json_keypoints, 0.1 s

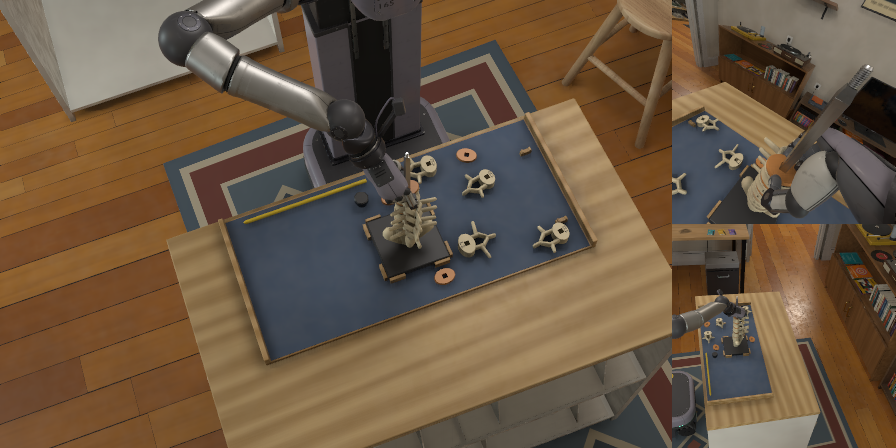R 474 -111 1023, -10 41 -90, 99 1 -11, 15, tips 14 20 91, 14 58 92, 6 38 52, -9 36 47. Base. Camera 1181 -386 2475, -43 8 -90, 33 94 -7
{"arm": {"points": [486.6, -160.7, 1131.2, 456.7, -111.2, 1024.6, 491.8, -110.8, 1020.8], "thumb": [13.7, 19.8, 91.0], "index": [14.1, 57.7, 91.8], "middle": [5.8, 37.8, 52.3], "ring": [-9.1, 36.0, 46.7]}, "base": [0.0, 0.0, 0.000]}

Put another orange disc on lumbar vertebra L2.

{"arm": {"points": [486.4, -161.0, 1131.9, 455.4, -111.6, 1025.4, 492.5, -111.1, 1021.3], "thumb": [13.7, 17.8, 91.0], "index": [14.1, 59.7, 91.8], "middle": [4.8, 37.8, 52.3], "ring": [-9.1, 36.0, 46.6]}, "base": [-0.1, 0.1, 0.000]}
